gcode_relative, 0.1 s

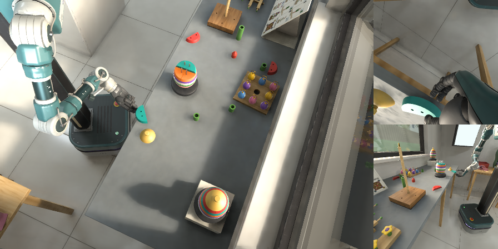R 319 -205 807, 83 -55 -4, -4 2 -100, 32, tips 15 23 124, 24 70 125, 6 71 125, -10 40 66, -21 39 60. Base. Camera 471 -813 2061, 7 37 -93, 100 -8 4

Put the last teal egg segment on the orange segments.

G91 G1 X1.7 Y-1.2 Z0.4 A0.0 B0.0 C0.0 S31.7
